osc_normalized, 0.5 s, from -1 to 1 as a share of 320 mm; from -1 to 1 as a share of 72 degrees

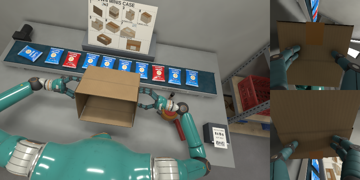R 414 -144 959, 15 99 -5, 35 -1 94, 91, tips 0 -56 145, 12 54 145, -12 50 148. L 425 175 960, 8 -100 -4, 36 -1 93, 88, tips 0 54 145, 12 -48 147, -12 -55 146. Base. Camera 43 -62 1745, 47 -6 -88, 10 -99 11

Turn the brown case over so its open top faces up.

[0.034, -0.022, -0.078, -0.077, 0.514, -0.098, -0.19, 0.000, -0.002, 0.001, 0.000, -0.001, 0.002, 0.000, -0.003, -0.002, 0.015, -0.025, -0.078, 0.097, 0.513, 0.122, -0.34, 0.000, 0.022, -0.001, 0.000, -0.013, 0.000, 0.000, -0.016, 0.001, 0.000, 0.000, 0.000]
